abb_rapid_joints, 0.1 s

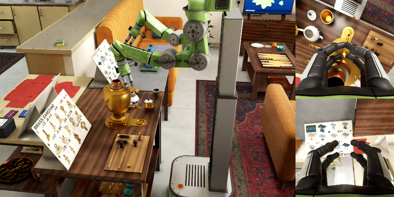R joints 30 -9 74 53 160 107 32, 608 -421 351, 52 -3 -85, 5 100 0, 30, tips 18 -23 147, 18 23 147, -18 23 147, -18 -23 146. L joints -10 -11 84 30 69 -150 5, 491 102 272, -21 -8 -97, -35 94 0, 0, tips 19 6 144, 18 -5 143, -18 -14 146, -18 13 146. Torso joints 841. Base. Camera 107 1730 1111, 14 -86 -49, -99 -15 -2
T_ROB_R: MoveAbsJ [30.2,-8.5,73.6,52.7,160.2,107.1,31.9], vmax, fine, tool0;
T_ROB_R: g_MoveTo 29.6;
T_ROB_R: Set_thumb [18.4,-22.9,146.6];
T_ROB_R: Set_index [18.4,22.7,146.7];
T_ROB_R: Set_middle [-18.4,23.3,146.6];
T_ROB_R: Set_ring [-18.4,-23.2,146.5];
T_ROB_L: MoveAbsJ [-9.6,-10.6,84.0,30.3,69.1,-150.2,4.5], vmax, fine, tool0;
T_ROB_L: g_MoveTo 0.0;
T_ROB_L: Set_thumb [18.7,5.9,143.6];
T_ROB_L: Set_index [18.4,-5.4,142.6];
T_ROB_L: Set_middle [-18.4,-14.4,145.7];
T_ROB_L: Set_ring [-18.4,13.3,145.9];
Set_torso [840.8];
Set_base [0.0,0.0,0.0];

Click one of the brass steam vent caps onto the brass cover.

T_ROB_R: MoveAbsJ [30.0,-8.2,73.4,52.5,160.1,107.0,32.0], vmax, fine, tool0;
T_ROB_R: g_MoveTo 29.5;
T_ROB_R: Set_thumb [18.3,-22.2,146.7];
T_ROB_R: Set_index [18.4,22.9,146.7];
T_ROB_R: Set_middle [-18.4,23.9,146.8];
T_ROB_R: Set_ring [-18.4,-23.2,146.4];
T_ROB_L: MoveAbsJ [-9.3,-10.3,82.3,31.0,68.6,-149.2,3.5], vmax, fine, tool0;
T_ROB_L: Set_thumb [18.7,-1.2,140.2];
T_ROB_L: Set_index [18.4,6.5,136.7];
T_ROB_L: Set_middle [-18.4,7.1,136.1];
T_ROB_L: Set_ring [-18.4,-8.7,136.1];
Set_base [0.0,0.2,0.0];
